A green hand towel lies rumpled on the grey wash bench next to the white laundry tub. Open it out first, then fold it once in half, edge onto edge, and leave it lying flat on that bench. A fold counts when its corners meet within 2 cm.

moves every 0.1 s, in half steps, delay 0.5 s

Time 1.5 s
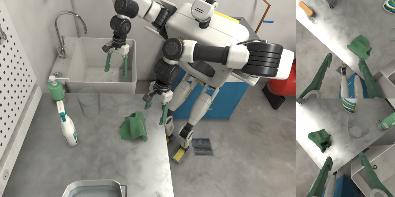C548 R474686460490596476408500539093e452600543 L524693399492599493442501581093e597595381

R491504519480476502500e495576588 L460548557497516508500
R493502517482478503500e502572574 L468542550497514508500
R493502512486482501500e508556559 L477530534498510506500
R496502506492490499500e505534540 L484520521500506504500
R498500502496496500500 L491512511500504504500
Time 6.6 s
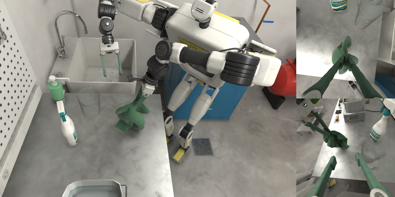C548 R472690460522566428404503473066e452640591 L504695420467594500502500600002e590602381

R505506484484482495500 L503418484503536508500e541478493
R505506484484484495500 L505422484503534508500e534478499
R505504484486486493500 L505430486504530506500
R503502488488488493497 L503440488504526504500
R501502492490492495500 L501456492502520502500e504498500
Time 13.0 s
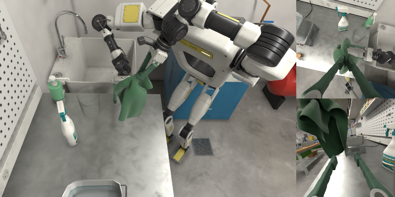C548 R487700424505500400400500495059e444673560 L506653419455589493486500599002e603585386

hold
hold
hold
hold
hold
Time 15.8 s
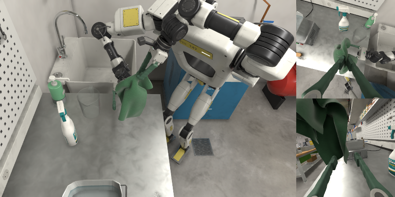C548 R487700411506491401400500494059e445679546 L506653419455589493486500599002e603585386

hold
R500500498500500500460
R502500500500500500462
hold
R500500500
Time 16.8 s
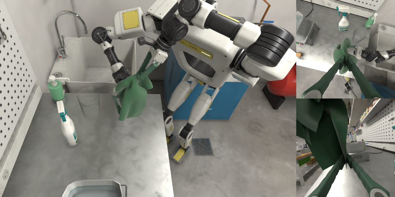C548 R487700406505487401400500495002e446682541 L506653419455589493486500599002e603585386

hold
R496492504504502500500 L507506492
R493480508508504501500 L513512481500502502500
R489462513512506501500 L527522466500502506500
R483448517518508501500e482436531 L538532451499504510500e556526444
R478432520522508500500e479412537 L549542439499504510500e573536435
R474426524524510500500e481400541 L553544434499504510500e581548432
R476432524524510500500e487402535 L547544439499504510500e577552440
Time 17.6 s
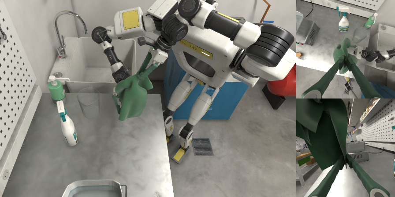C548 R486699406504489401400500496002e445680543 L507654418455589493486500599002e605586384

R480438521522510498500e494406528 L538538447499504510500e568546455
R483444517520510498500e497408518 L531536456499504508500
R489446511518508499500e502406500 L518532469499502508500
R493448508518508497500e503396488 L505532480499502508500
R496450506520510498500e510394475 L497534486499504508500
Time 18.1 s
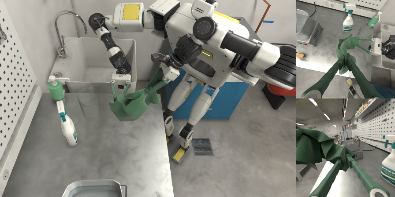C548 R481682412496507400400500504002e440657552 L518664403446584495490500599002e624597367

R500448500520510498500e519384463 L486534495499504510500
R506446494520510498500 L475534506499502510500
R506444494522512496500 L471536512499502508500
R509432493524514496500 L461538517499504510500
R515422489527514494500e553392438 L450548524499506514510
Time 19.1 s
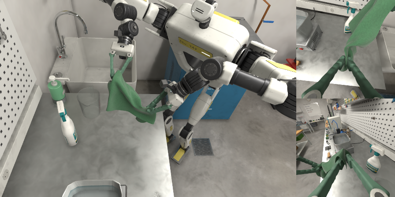C548 R480649414481543412402500521002e451601539 L515684397432574498497500600002e627618357

L511502511500498504513
R500500500 L517518517502496506500
L520538528501494510500
L523560540499490516500e481554493
L524574548498488520500e470572496
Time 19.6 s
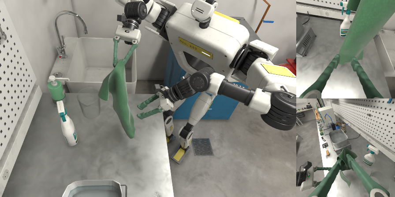C548 R483637412476556421404500529002e457594530 L508691401427568500500500600052e623624356

L522574550499490518500e472596498
L521564544499490516500e484610499
L518548533499492514500e506604500
L512534523499494510500e520592500
L507516509e524562500
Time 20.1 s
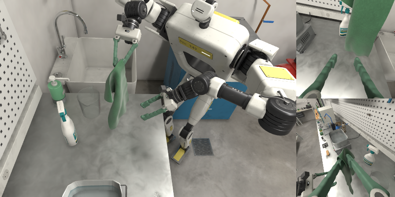C548 R483636412476556421404500529002e457595530 L514701408420560495494500600060e620636354

hold
hold
hold
hold
hold
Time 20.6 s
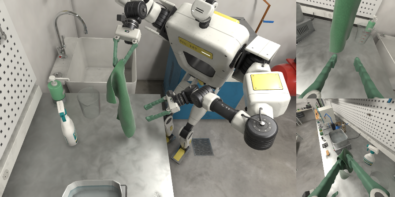C548 R483637412476556421404500529002e456594530 L518715418414550488486500599060e620660354

hold
hold
hold
hold
hold
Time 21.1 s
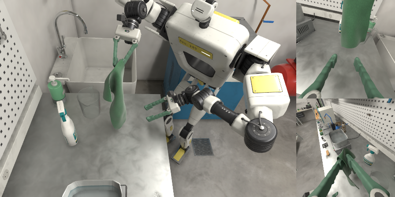C548 R483637412476556421404500529002e456594530 L518715418414550488486500599060e621660354

hold
hold
hold
hold
hold
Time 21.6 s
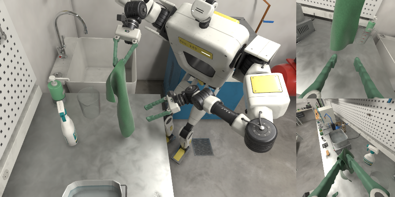C548 R483637412476556421404500529002e456594530 L518715418414550488486500599060e621660354

hold
hold
hold
hold
hold
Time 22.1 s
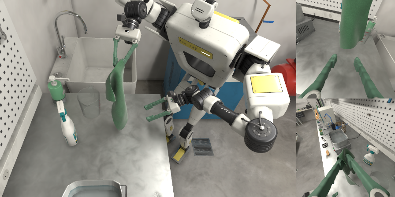C548 R483637412476556421404500529002e456594530 L518715418414550488486500599060e621660354

hold
hold
hold
hold
hold
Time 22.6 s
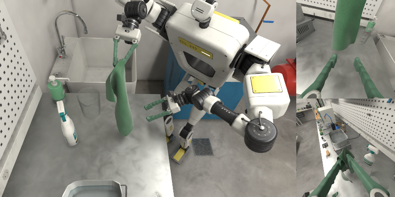C548 R483637412476556421404500529002e456594530 L518715418414550488486500599060e621660354

hold
hold
hold
hold
hold
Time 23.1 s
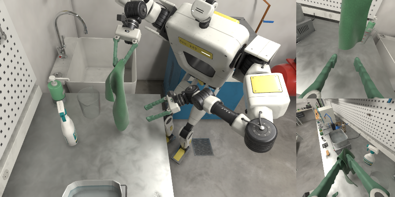C548 R483637412476556421404500529002e456594530 L518715418414550488486500599060e621660354

hold
hold
hold
hold
hold
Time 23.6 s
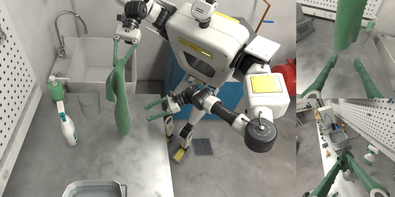C548 R483637412476556421404500529002e456594530 L518715418414550488486500599060e621660354

hold
hold
hold
hold
hold
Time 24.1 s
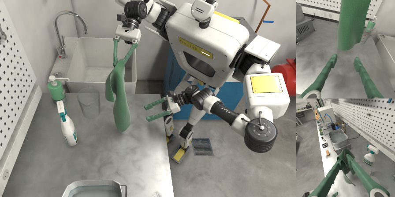C548 R483637412476556421404500529002e456594530 L518715418414550488486500599060e621660354

hold
hold
hold
hold
hold
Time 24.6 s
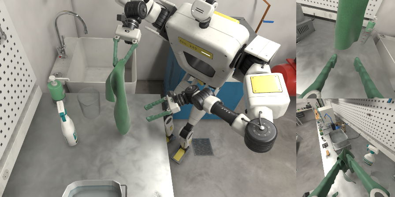C548 R483637412476556421404500529002e456594530 L518715418414550488486500599060e621660354

hold
hold
hold
hold
hold
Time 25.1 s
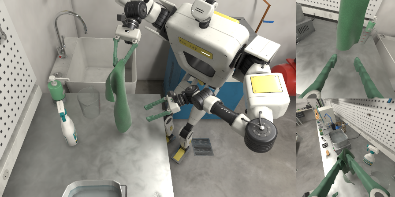C548 R483637412476556421404500529002e456594530 L518715418414550488486500599060e621660354

hold
hold
hold
hold
hold
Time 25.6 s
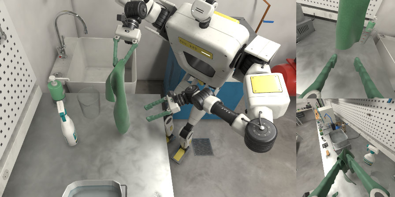C548 R483637412476556421404500529002e456594530 L518715418414550488486500599060e621660354

hold
hold
hold
hold
hold
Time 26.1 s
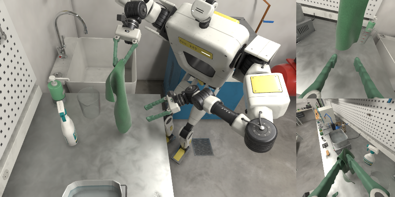C548 R483637412476556421404500529002e456594530 L518715418414550488486500599060e621660354

hold
hold
hold
hold
hold
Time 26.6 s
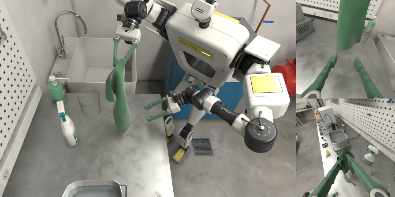C548 R483637412476556421404500529002e456594530 L518715418414550488486500599060e621660354

hold
hold
hold
hold
hold
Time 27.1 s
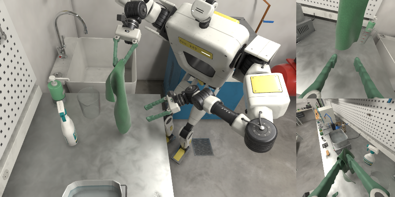C548 R483637412476556421404500529002e456594530 L518715418414550488486500599060e621660354

hold
hold
hold
hold
hold
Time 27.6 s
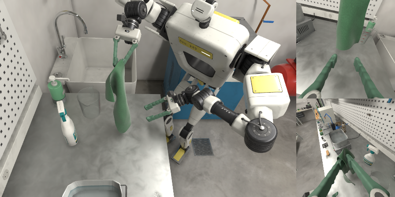C548 R483637412476556421404500529002e456594530 L518715418414550488486500599060e621660354

hold
hold
hold
hold
hold
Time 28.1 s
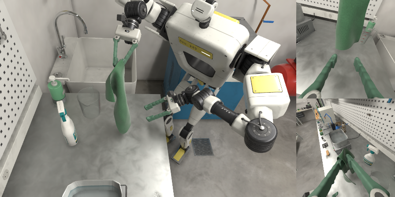C548 R483637412476556421404500529002e456594530 L518715418414550488486500599060e621660354

hold
hold
hold
hold
hold
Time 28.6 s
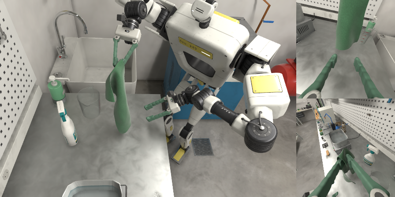C548 R483637412476556421404500529002e456594530 L518715418414550488486500599060e621660354

R498500498502502500500 L496500500500496502500
R496500496504506500500 L492500501500494502500
R496500494504506498500 L492502501498492502500
R496500494502506498500 L492502497498492500500
R496500496502506500500 L492502499500494500500e467498510
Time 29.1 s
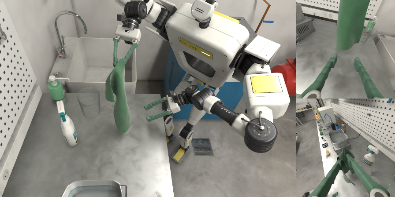C548 R483637412476556421404500529002e456594530 L518715418414550488486500599060e621660354

R494498498502506500500 L494504502500494500500e471524514
R496500496504504498500 L496508504500494500500e466546522
R498500494504504498500 L492502499500492502500e462556525
R496500496502504498500 L492498493500492502500e472560524
Le495560518
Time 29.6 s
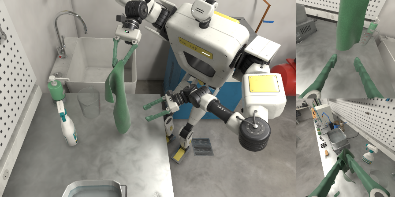C548 R482637411473558423406500533002e459592526 L516715418414549483481500598060e613660356

L498504496498498500500e513558513
Le519556509
Le521552510
Le521548512
Le521546514
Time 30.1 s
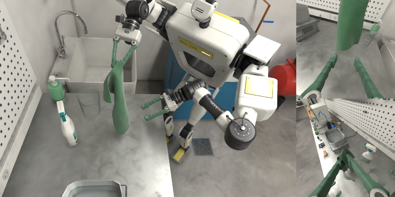C548 R481636410471561426407500537002e460591524 L515715418415548479476499597060e607674362

Le521544514
Le521540514
Le519538513
Le519536513
Le521534514
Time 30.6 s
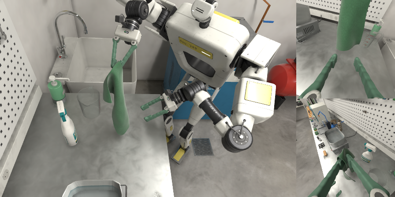C548 R481637410471561426407500537002e460591525 L515715418415548478475500597060e613688365

Le519530513
Le519528511
R498500498502504500500 L496498502500498502500e511530517
R493500489508512497500 L484498501500486504500e479542539
R485502481514520495500 L472498498497474508503e448538552
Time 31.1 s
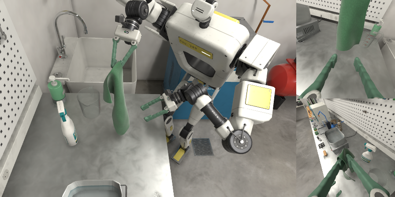C548 R481637410471561426407500537002e460591525 L515716418415548478475500597060e618698369

R482502477517524493500 L466500499497468508503e432524549
R484502477515524491500 L464502499495466508503
R486500479513524491500e550470454 L464500499495466508500
R484500479513524491500e557466458 L466500501495468508500
R484498479513524491500e556476454 L468500502496468506500
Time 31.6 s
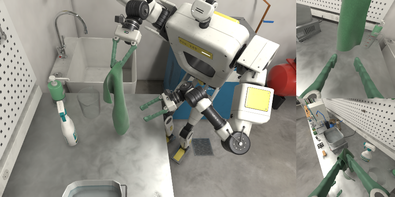C548 R480636409468564430409501542002e464588519 L512715418416546472468500595060e616708378

R486500479513524491500e556482450 L466502499496468506500
R484502479513524489500e560482452 L466502499494468506500e435480541
R486500479511522489500e560484454 L470500500494470506500e435456517
R489498485507516492500e543494465 L478500502496480504500e448444494
R495498490504510496500e526500476 L486500501498488502500e461440483
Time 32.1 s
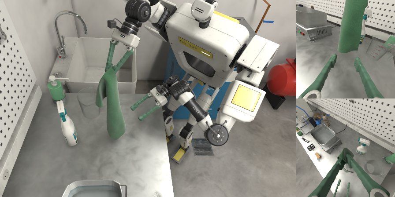C548 R475637402461576449421501561002e478581505 L502716417426539445441500580063e597710391

R497500492504508496500e522500480 L488502501500490502500e463436481
R494500494504508496500e523498482 L490502499500490502500e463430485
R494500494502506498500 L492502499e467434487
R496500496502506498500e519498491 L494500500500498500500e473444492
R500500498 Le486470497
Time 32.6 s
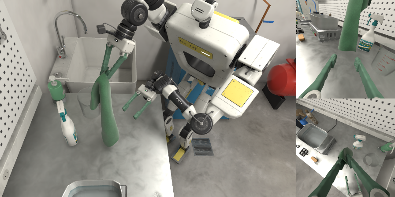C548 R471637397460584464434500575002e491578494 L495716417441533426422500562063e581699395

hold
hold
L500500500
hold
hold
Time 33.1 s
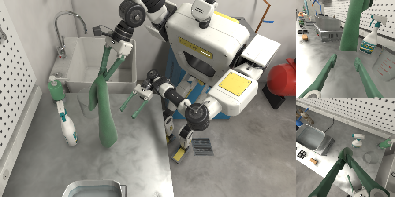C548 R470637396460587469439500579002e496577491 L492716417446531422418500557063e573683392

hold
R500500500
hold
hold
hold
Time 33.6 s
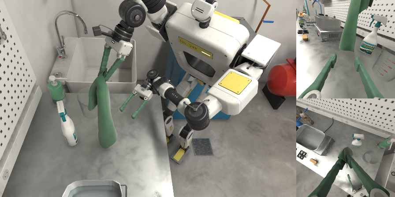C548 R471637396460587469439500579002e496577491 L492716417445531422418500558063e573683392

hold
hold
hold
hold
hold
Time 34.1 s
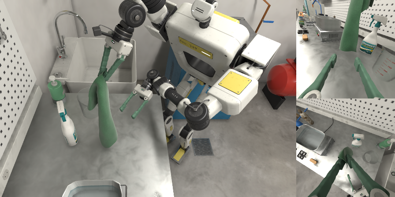C548 R471637396460587469439500579002e496577491 L493716417445531422418500558063e573683392

hold
hold
hold
hold
hold
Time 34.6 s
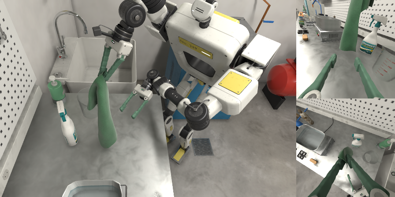C548 R471637396460587469439500579002e496577491 L493716417445531422418500558063e573683392

hold
hold
hold
hold
hold
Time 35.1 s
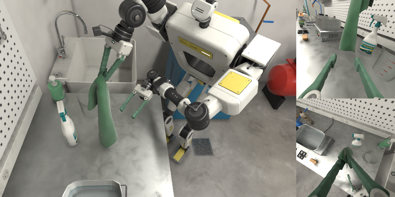C548 R471637396460587469439500579002e496577491 L493716417445531422418500558063e573683392

hold
hold
hold
hold
hold
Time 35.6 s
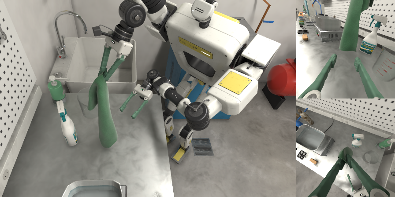C548 R471637396460587469439500579002e496577491 L493716417445531422418500558063e573683392

hold
hold
hold
L494500498500498502503
L486502495500494502507
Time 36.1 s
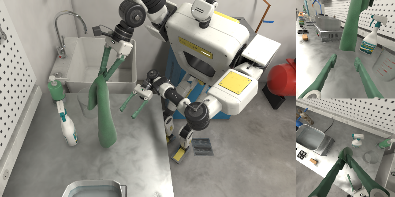C548 R471637396460587469439500579002e496577491 L493716417445531422418500558063e573683392

L475502492498492500500
L465502491496490502505
L463502489496488502500
L465502489498490502500
L473502492500492502500
L482502495
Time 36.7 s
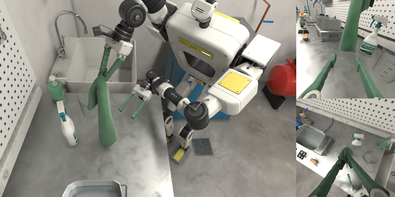C548 R471637396460587469439500579002e496577491 L490717416448531421417500555070e572683395

hold
L498500498498500500503
L500500498498500500503
L500500500500500500503
hold
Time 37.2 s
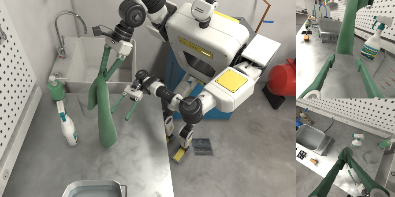C548 R471637396460587469439500579002e496577491 L481717414455528415412500547074e567683402

hold
hold
hold
hold
R500500500500498502500
